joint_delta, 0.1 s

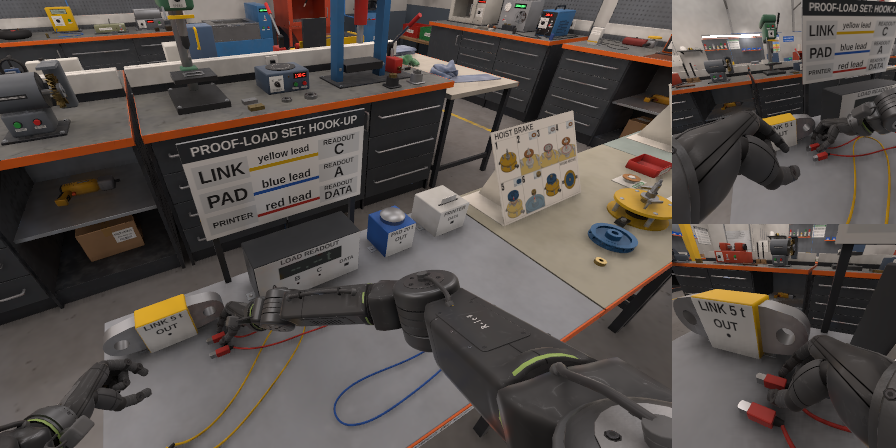R joints 57 23 -90 63 44 -16 80, 621 -22 862, 2 62 -78, 100 -4 0, 11, tips 13 22 105, 13 56 105, 5 36 62, -8 33 56, -17 33 50. L joints 71 58 -104 117 2 -28 122, 500 106 988, 13 -62 -77, -99 0 -17, 11, tips 13 -22 104, 13 -56 105, 5 -36 63, -8 -33 56, -18 -33 50. Torso joints 827. Base. Head -29 38. Camera 130 -41 1509, 69 -38 -62, -49 -87 0

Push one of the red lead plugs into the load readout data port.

R498498502498496499501499t498501499i500500500m500500501r500500499l500500500 L500500500499501501500499i500500500m500500500r500500500l500500501 B500500500
